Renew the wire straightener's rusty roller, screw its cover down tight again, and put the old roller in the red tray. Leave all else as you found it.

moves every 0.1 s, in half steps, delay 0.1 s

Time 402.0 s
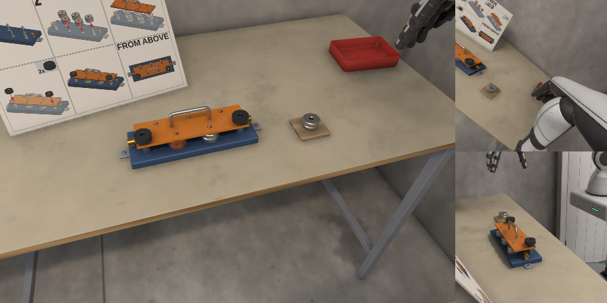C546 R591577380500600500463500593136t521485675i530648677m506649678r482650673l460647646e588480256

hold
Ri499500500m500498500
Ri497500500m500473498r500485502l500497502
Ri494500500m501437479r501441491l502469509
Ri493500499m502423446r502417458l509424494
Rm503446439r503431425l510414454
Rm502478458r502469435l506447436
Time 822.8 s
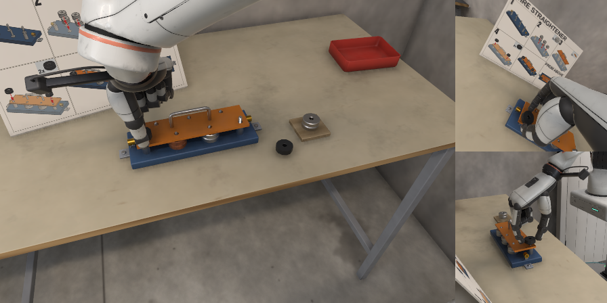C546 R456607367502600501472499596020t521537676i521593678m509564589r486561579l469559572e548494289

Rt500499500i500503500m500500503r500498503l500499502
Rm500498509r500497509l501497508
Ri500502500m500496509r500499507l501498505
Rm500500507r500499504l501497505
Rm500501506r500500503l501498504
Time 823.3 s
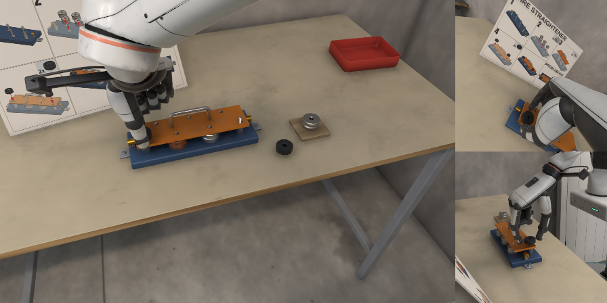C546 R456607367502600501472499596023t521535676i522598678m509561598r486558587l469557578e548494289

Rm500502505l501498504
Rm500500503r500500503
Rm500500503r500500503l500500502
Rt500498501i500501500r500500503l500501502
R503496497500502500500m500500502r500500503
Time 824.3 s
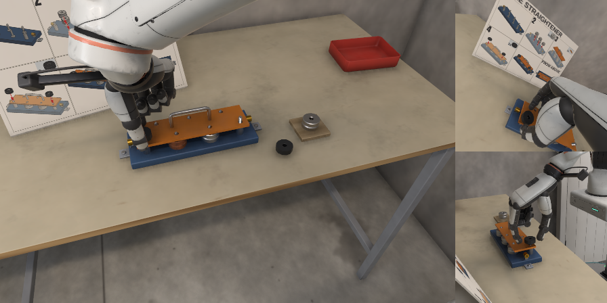C546 R456607367501600501483500599026t521534676i522600678m509562605r486557594l470555584e546495289

R504498499500530500500
R504498499500534500500
R501500498502534500500
R501498498502534500500
R504500499500534500500
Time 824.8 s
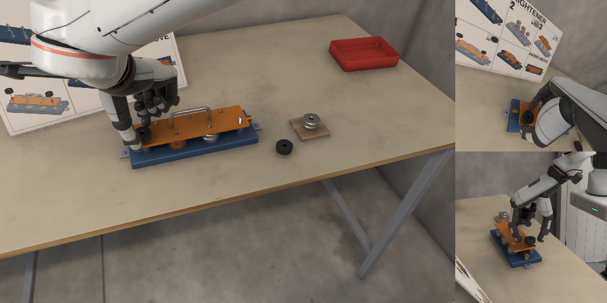C546 R456607367501600501513499599026t521534676i522600678m509562605r486557594l470555584e541499290

R504500499500534500500
R502500500500534500500
R501498498500534500500
R502498500500536500500
R502498500500534498500
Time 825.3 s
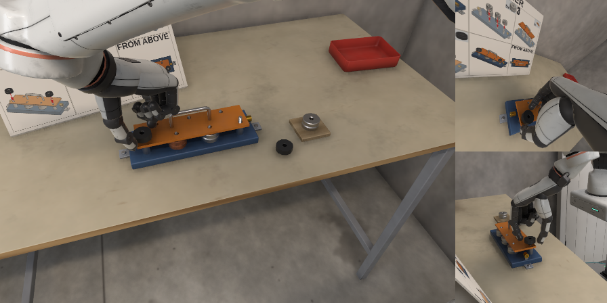C546 R456607367500600501545499589026t521534676i522600678m509562605r486557594l470555584e534505291

R504498499498534499500
R504500499498534500500
R504500499500534500500
R502500500500534500500
R502500500500534500500
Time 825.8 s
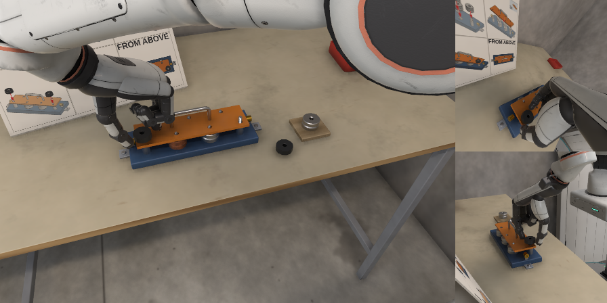C546 R456607367500600501572499570026t521534676i522600678m509562605r486557594l470555584e527514295

R504500501500532500500
R504498501500528500500
R502498500498522500500
R502500500498516500500
R504500499500512500500
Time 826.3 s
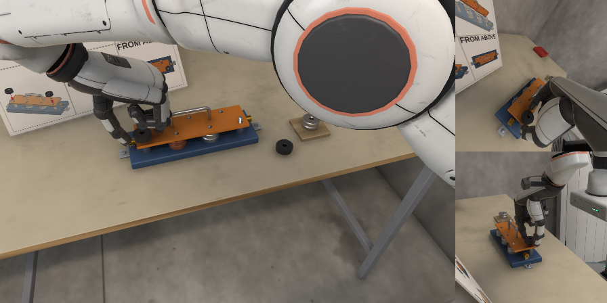C546 R456607367500600501587500550026t521534676i522600678m509562605r486557594l470555584e521524299

R504498499500508500500
R504498499500504500500
R502498500
hold
hold
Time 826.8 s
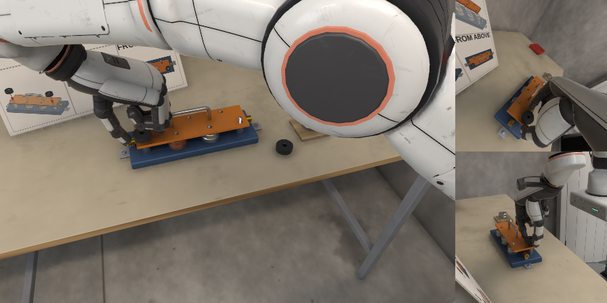C546 R456607367500600501590500544026t521534676i522600678m509562605r486557594l470555584e520527300

hold
Rt500505500i499494500
hold
Ri500494500
Rt500504500i500493500
Rt500499500i501493500
Rt500499500i500498499
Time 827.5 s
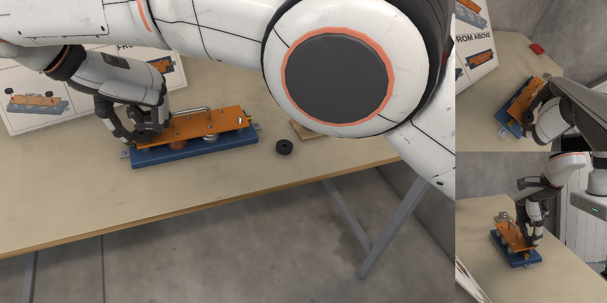C546 R456607367500600501590500544019t521538677i521594678m509562605r486557594l470555584e520527300

Rt500504499i500495498m500500499r500500499
Rt501508498i501492497m500500496r500500496l501501497
Rt501511498i502489497l501501496
Rm500500495r500500496
Rm500500495r500500496l501501496
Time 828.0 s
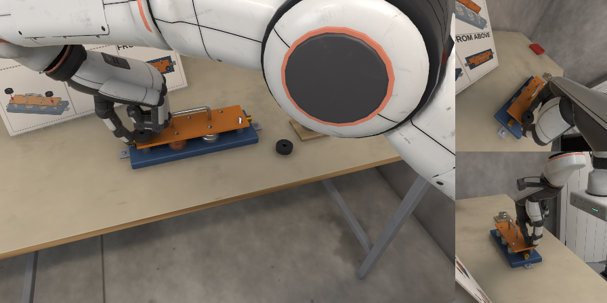C546 R456607367500600501590500544016t522539676i522591678m509562602r486557591l470556581e520527300

Rr500500496
Rm500500496r500501496l501501497
Rm500500496r500501496l500501497
hold
Rm500500496r499501496l500501497
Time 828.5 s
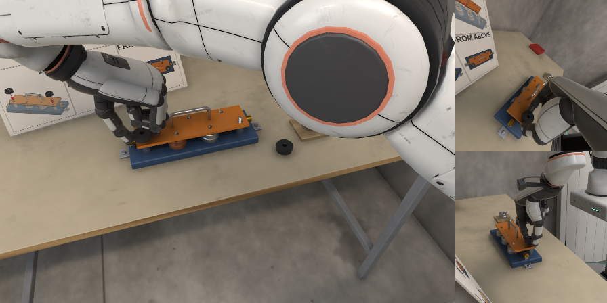C546 R456607367500600501590500544016t522540676i522591678m509563595r486558585l470558576e520527300

Rm500500496l500501497
hold
Rm500501497r500502498l500501499
hold
hold
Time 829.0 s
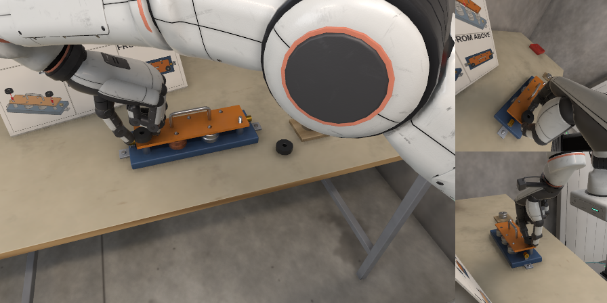C546 R456607367500600501590500544016t522540676i522591678m510563590r486559581l469559573e520527300

R504496499500494500500r499502499
R504496499500482500500
R502496500500474500500
R502496500500472500500
R501496498500472500500
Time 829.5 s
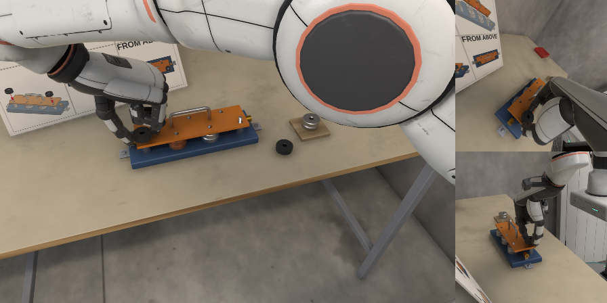C546 R456607367500600500584500554017t522539676i522591678m510564589r485561580l469560572e522522299

R503494497500470502500
R501494498502470501500
R501494498502470501500
R502494500500470500500
R504494499500468500500
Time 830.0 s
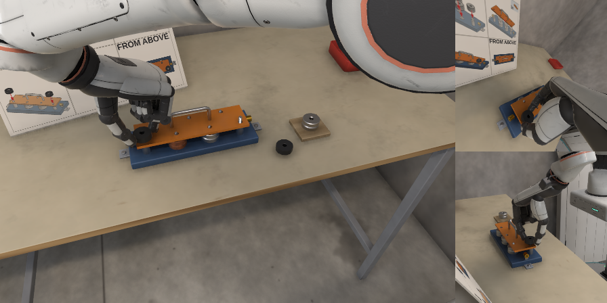C546 R456607367500600500566500575016t522540676i522591678m510564589r485561580l469560572e528513295

R502494500500470502500
R503494497500470502500
R504494499502470501500
R502494500502470501500
R502494500500470500500
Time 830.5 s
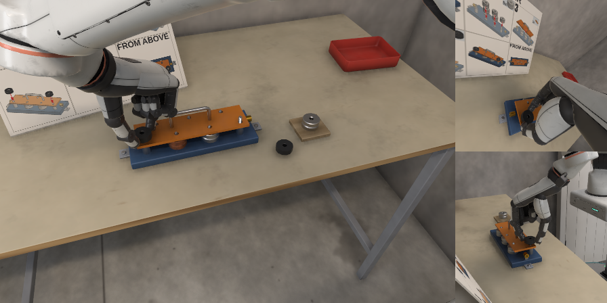C546 R457607367500600500544500590016t522540677i522591678m510564589r485561580l469560572e534505292

R502496500500470500500
R501494498500470502500
R503494497500468502500
R504494499500472502500
R504494499500486502500t499508498
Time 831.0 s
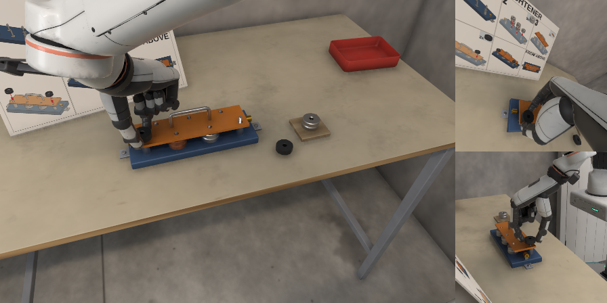C546 R457607367500600500514500599016t522540676i522592678m510564589r485561580l469560572e540499290

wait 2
R502498500500500500500t499505499i500493499
Rt500501500i500498500
Rt500499500i500501500
Rt501499500i501501500
R504498499t500498500i500502500
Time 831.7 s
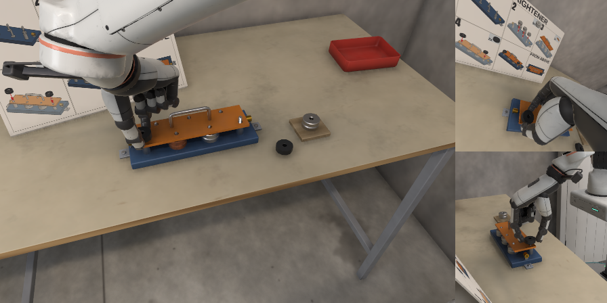C546 R457607367500600500507500600019t522539677i522593678m510564589r485561580l469560572e542498289

Rt500498500i500502500
Rt500496500i500504500
Rt500497500m500499506r500499502l500499502
Rm500498510r500499505l501497507
Rt499500500m499497511r500498505l500498505
Rm499500509r500498509l501498507
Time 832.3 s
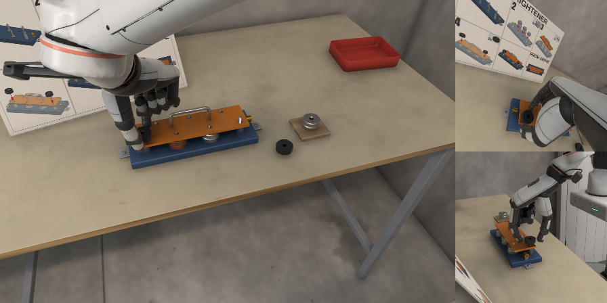C546 R457607367500600500507500600024t522535677i522598679m510562596r486560583l469557577e542498289

Rm499501506r500499505l500500504
Rm500500503r500501505
Rm500500503r500500503l501500502
hold
Rr500499502
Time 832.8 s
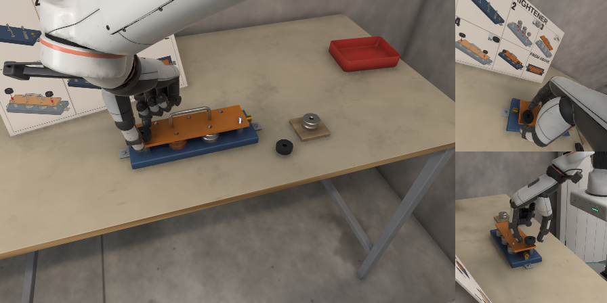C546 R457607367500600500507500600024t521535677i522598679m509561605r486559592l469557583e542498289

R501498498500504500500r500499502l500499501
R501498498500518500500l500499501
R502498500500528500500
R502498500500532500500l501500501
R502496500500534500500
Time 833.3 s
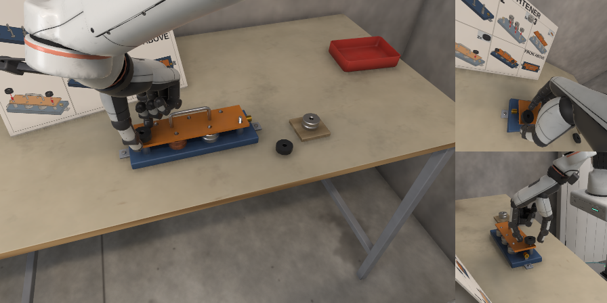C546 R457607367500600500519500598024t521535677i522598679m509561605r486557594l469555584e540500290

R502498500500534500500
R500498500500534500500
R500498498500532500500
R501498498500532498500
R502500500500532498500
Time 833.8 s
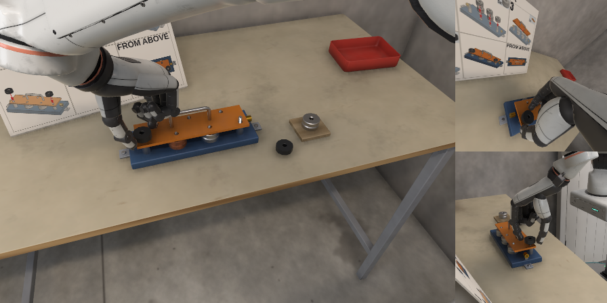C546 R456607367499600500549500587024t521535677i522598679m509561605r486557594l470555585e533507292

R502500501500530500500
R502498500500530500500
R502498500500530500500
R502500500500530498500
R504500501500528498500
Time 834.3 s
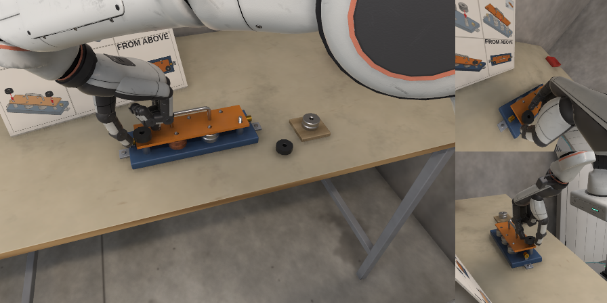C546 R456607367500600501574500567024t521535677i522598679m509561605r486557594l470555585e526515296

R504498499498516500500
R504498499
R504498499500500500500
R502498500
hold
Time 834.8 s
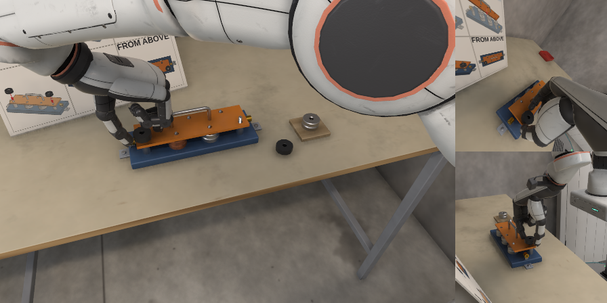C546 R456607368500600500581500559024t521535677i522598679m509561605r486557594l470555585e523520298

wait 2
Rt500506500i499493500
hold
Rt500505500i500493499
Rt500500499i501492499
Rt500504499i500494499m500501500r500500499
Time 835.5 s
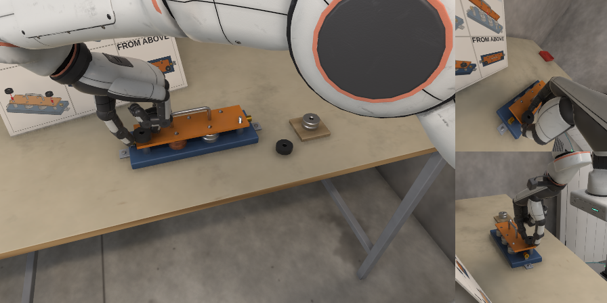C546 R456607367500600500581500559018t521538677i521593679m509561605r486557594l470555585e523520298

Rt501508498i501491498m500500497r500500496l500500497
Rt501512498i501488497m500499495l501500496
Rm500500495r500500496l501501496
Rm500500495r500500496l501501496
Rm500500495r500500496
Rm500500496r500501496l501501497
